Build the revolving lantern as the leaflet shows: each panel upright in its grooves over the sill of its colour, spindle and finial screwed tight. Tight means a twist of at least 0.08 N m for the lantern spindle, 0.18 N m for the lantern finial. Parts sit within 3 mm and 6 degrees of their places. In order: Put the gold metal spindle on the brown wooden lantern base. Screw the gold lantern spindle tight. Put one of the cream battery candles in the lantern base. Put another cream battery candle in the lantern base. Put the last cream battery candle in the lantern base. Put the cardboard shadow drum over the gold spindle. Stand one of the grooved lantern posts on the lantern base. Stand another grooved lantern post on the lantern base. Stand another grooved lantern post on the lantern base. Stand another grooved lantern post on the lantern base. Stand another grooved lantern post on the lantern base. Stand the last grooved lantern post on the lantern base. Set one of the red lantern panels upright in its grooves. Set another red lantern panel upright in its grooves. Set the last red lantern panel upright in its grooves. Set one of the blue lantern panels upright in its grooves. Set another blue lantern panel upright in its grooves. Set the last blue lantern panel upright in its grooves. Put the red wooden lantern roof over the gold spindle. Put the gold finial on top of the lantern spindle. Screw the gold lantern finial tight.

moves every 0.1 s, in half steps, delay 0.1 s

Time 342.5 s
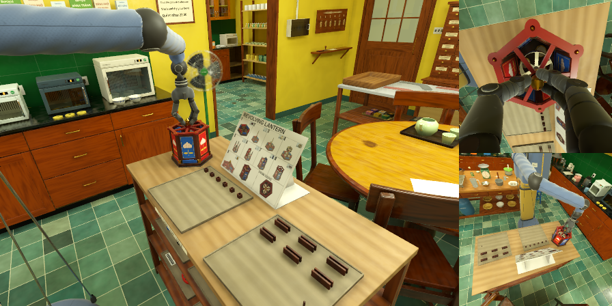C526 R438613576500600500593500536013t500481676i515511677m485522678e436503471

Rt500496500i500505500m500504500
Rt500493500i500515500m500507499
Ri500517501m500504500
Ri500517501m500501500
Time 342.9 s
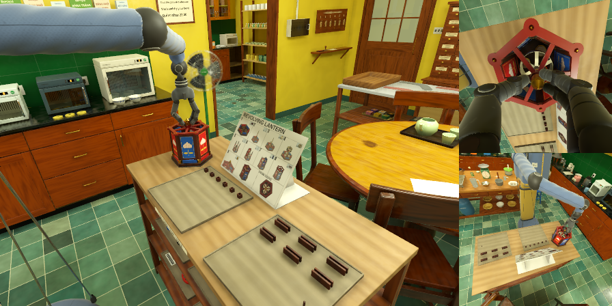C526 R438613576500600500594500535025t500475676i515519677m485527678e436503471

R496498500500496500500i500508501m500498500
R496498500500486500500i500500501e494488513
R496498500500474500500i500496500
R496496498500456500500i500496500
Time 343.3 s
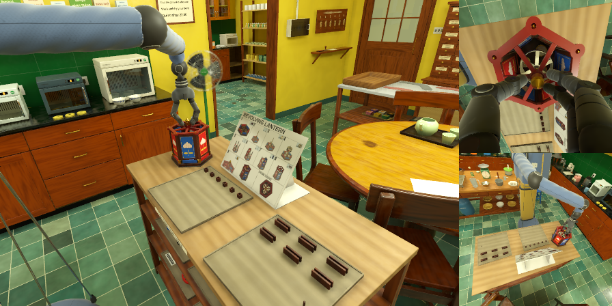C526 R438614576500600500591500541032t500473676i515529678m485527678e436501471

R498496497498438501500t500499501
R500496496498420501500e494478513
R501498497498406501500
R501496497500400500500e492464510
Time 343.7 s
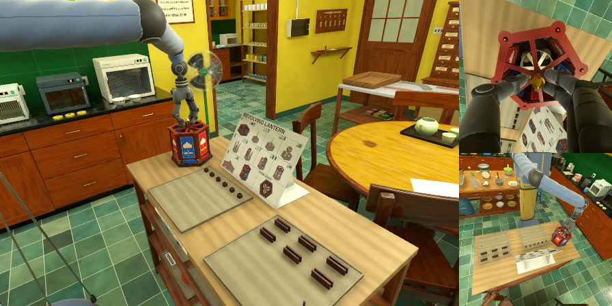C526 R439614575500600499560500580032t500472677i515526678m485526678e436497471

R501496497500398500500
R502496499498398501500
R502498499498398501500e485470517
R501498502498400501500
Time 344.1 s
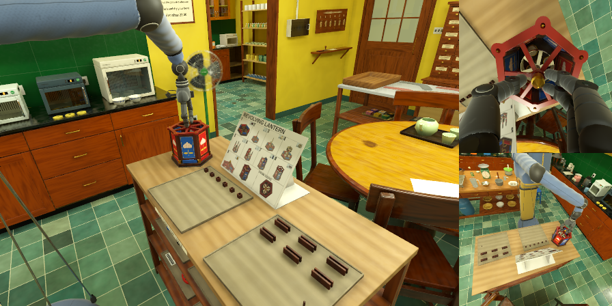C526 R439614575500600500498500600032t500472677i515526678m485526678e435489473

R501496502498400501500
R499496503498398501500e480470520
R499496503500398500500
R499496503500398500500e475464523
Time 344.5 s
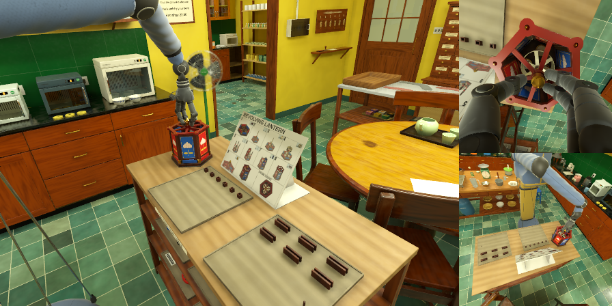C526 R440614575500600499423501564032t500472677i515526678m485526678e431481475

R499496503498400501500
R498496504498400501500
R497498502500398500500e472468523
R495496503500398500500
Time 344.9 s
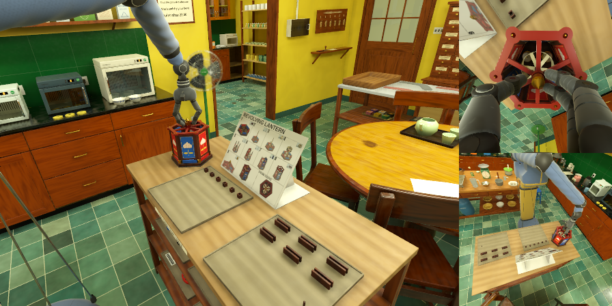C526 R440614576500600499400500495032t500472677i515526678m485526678e426472479

R497496502498398501500
R495496503498400501500
R497496502500400500500
R495496503500402500500
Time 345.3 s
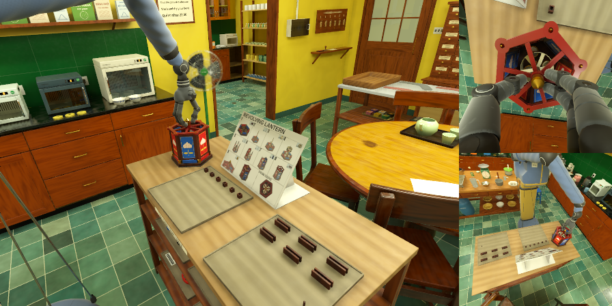C526 R440614576500600499431499428032t500472677i515526678m485526678e420464484

R496498500500402500500e485498514
R494496502500402500500e499510506
R494498499498404501500e504514500
R494498499498404501500e500514504
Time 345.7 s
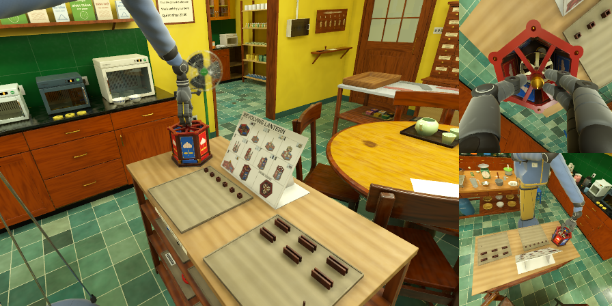C526 R440614576501600499488500401032t500472677i515526678m485526678e416460486

R494498499498404501500e499512506
R496498500500402500500e500512504
R494496499500404500500t500503500i500499500m500499500e500510504
R496496498498414501500t500506500i500495500m500495500e504516502
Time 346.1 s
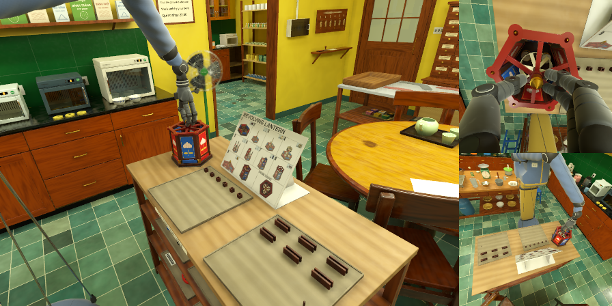C526 R439614576500600500563500423032t500472677i515526678m485526678e416460486

R496498498498426501500e515524493
R496500498500444500500t500506500i500495500m500495500e517528494
R497498499500462500500t500506500i500495500m500495500
R497496499500486500500t500501499i500495500m500495500
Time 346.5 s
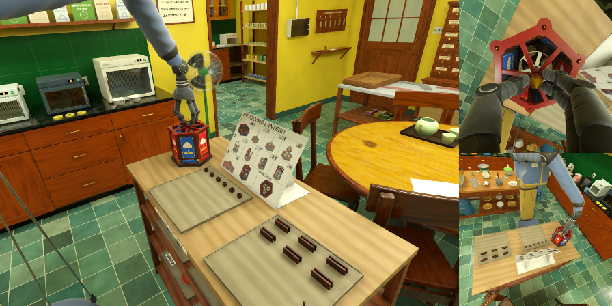C526 R439614576500600500593500462021t500478677i515521678m485521678e419462484

R497496499499512498500i500495500m500495500
R498496501499536498500t500500499i500495500m500495500
R498498501500554500500i500495500m500499500
R498498501502574499500t500507498i500497499m500496498
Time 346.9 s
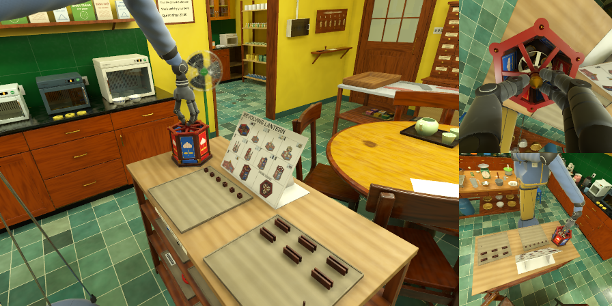C526 R439613576500600499587499450017t500477677i515516678m485518679e419463484

R498498501502590499500t500515495i500493497m500489496
R498498501502600499500t500522491i500488494m500483493
R498498501500602500500i500487494m500482493
R499498498500602500500t500521491i500487495m500481493
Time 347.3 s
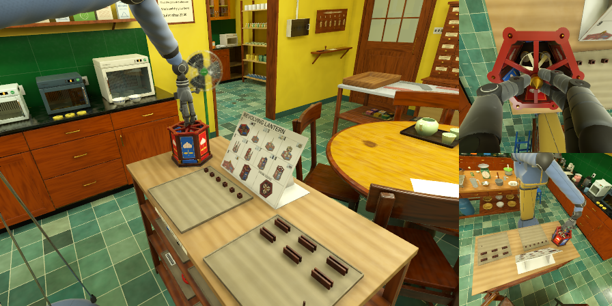C526 R439614576500600500537500407013t500480676i515514677m485518678e425470480

R499498498499602498500m500481492
R499498498501602497500
R499498498501600497500i500489496
R499498498502602499500
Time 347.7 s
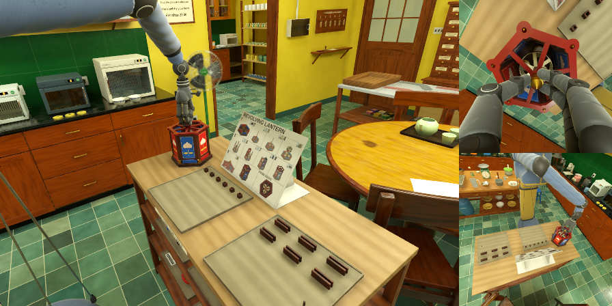C526 R440614576500600500463500407012t500481676i515512677m485518678e430480477

R499498498502602499500
R499498498502602499500
R497498499499600498500i500491496m500479491
R497498499499602498500i500494497m500476491
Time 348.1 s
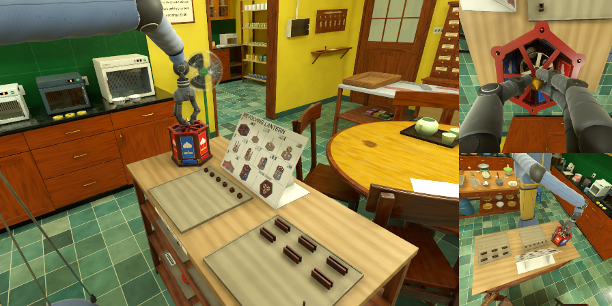C526 R440614575500600500409500458010t500482676i515510676m485520678e434489473

R497498499501602497500e503538501
R497498499501602497500
R497498499501602497500
R497498499501602497500
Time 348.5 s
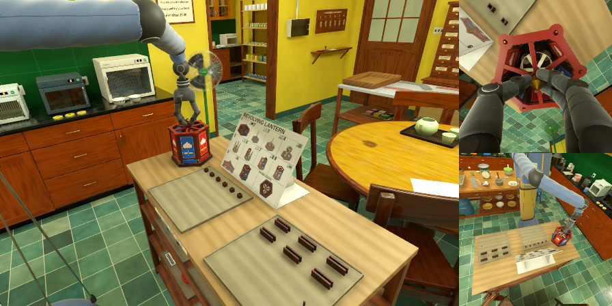C526 R440614575500600499402500522010t500482676i515510676m485520678e436497471

R497500499501602497500e497530499
R497500499501602497500
R499498498501602497500
R499498498501602497500
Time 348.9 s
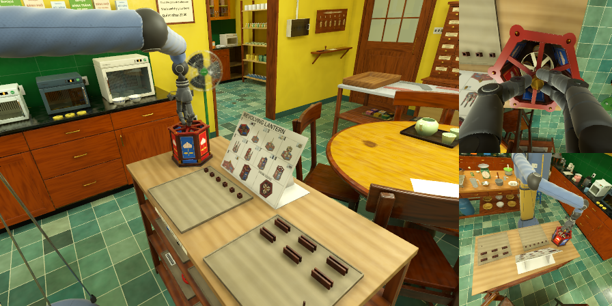C526 R439614575500600500452500588010t500482676i515510676m485520679e437504470

R499498498499602498500
R497500499500600500500
R497500499501598497500e491520508
R496500498501598497500t500518492i500494498m500475490
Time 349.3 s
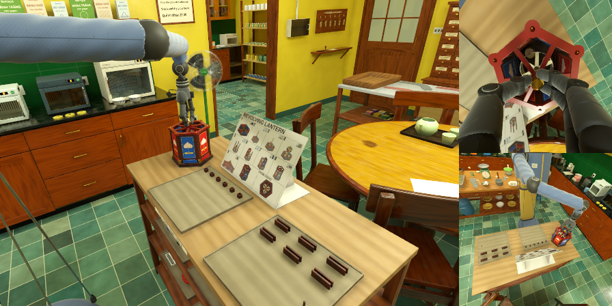C526 R439614575500600500524500597010t500482676i515510676m485520679e437510469

R496500498499598498500e490504511
R496498498500590500500e493492511
R496498500499578498500e491470515
R496500498499560498500t500509496i500497499m500487495e492462517
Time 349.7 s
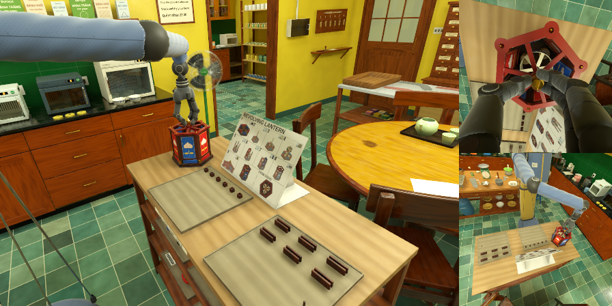C526 R439614576500600500580500560010t500483676i515510676m485520679e437511469

R496498498500542500500t500501500i500499500m500499500e494468516
R495498496500524500500t500498500i500502500m500501500
R495500496500510500500t500497500i500503500m500502500e495494510
R498500497t500496500i500504500m500503500
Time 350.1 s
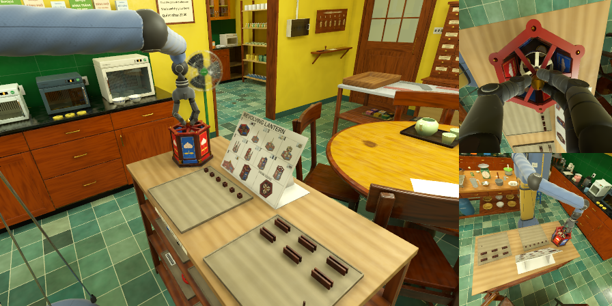C526 R439614576500600500593500536013t500481676i515512676m485523679e436504470

Rt500493500i500512501m500505499
Ri500515502m500505499
Rt500495500i500517502m500502499
Ri500514502
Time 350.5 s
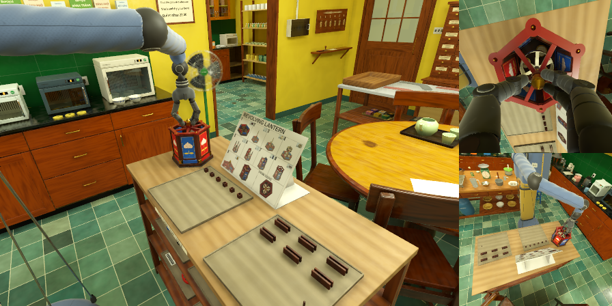C526 R439614575500600499594500535028t500474676i515522677m485527678e436503470

Ri500503501m500499500
R494498502500492500500i500498501m500499500e493494511
R496496500500482500500i500496500m500499500e494486509
R496496498500466500500i500497500
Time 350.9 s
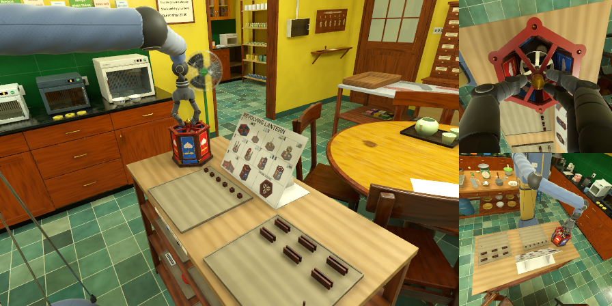C526 R439614575500600500592500539032t500473676i515528678m485527678e436502470

R497498495500448500500
R500496496500428500500e497482507
R501496494500412500500
R501496497498402501500e490470514
